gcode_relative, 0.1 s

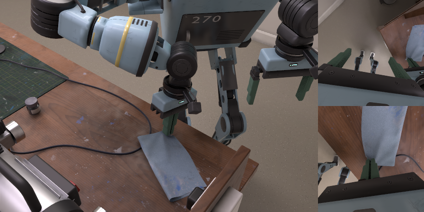R 450 -217 788, 10 -15 -98, 54 -82 18, 3. L 498 26 922, 0 0 -100, 0 -100 0, 110. Camera 1017 -307 1406, -73 8 -68, 11 99 0

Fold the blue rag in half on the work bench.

T1 G91 G1 X-0.1 Y-0.3 Z-0.2 A0.0 B0.0 C0.0 S21.6
T2 G91 G1 X0.0 Y0.1 Z0.0
